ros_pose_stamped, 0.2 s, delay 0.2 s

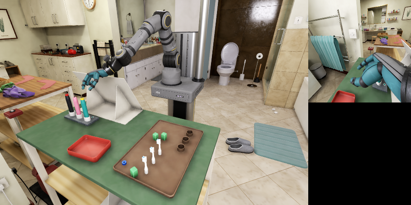R 605 -172 266, 76 3 -65, 4 -100 0, 18, tips 13 18 104, 13 61 106, 5 36 62. Base. Camera 1044 441 507, -78 -46 -43, -49 87 -4
pose: {position: {x: 0.6050, y: -0.1716, z: 0.2658}, orientation: {x: -0.907, y: -0.019, z: -0.420, w: 0.007}}
gripper: {position: 0.0177}
thumb: {thumb_x: 0.0128, thumb_y: 0.0184, thumb_z: 0.1044}
index: {index_x: 0.0126, index_y: 0.0609, index_z: 0.1057}
middle: {middle_x: 0.0055, middle_y: 0.0364, middle_z: 0.0618}
base: {forward: 0.0000, left: 0.0000, turn_left: 0.000}

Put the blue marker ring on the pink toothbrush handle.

pose: {position: {x: 0.6050, y: -0.1746, z: 0.2653}, orientation: {x: -0.907, y: -0.019, z: -0.420, w: 0.008}}
gripper: {position: 0.0179}
thumb: {thumb_x: 0.0126, thumb_y: 0.0185, thumb_z: 0.1044}
index: {index_x: 0.0124, index_y: 0.0609, index_z: 0.1057}
middle: {middle_x: 0.0054, middle_y: 0.0366, middle_z: 0.0618}
base: {forward: 0.0007, left: 0.0194, turn_left: 0.003}
